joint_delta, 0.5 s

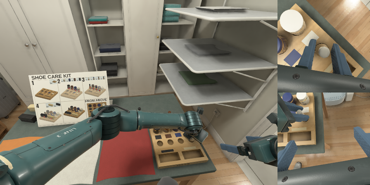R joints 54 86 -74 129 -120 41 -154, 422 -293 1015, 55 27 -79, 45 -89 0, 110. L joints 64 -8 -90 63 -133 59 -140, 502 -175 903, 36 -30 -88, -63 -77 0, 30. Torso joints 497. Base. Head 12 38. Camera 114 18 1438, 77 16 -62, 21 -98 0

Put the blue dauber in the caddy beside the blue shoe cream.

L533532513583513551529500 B500500500
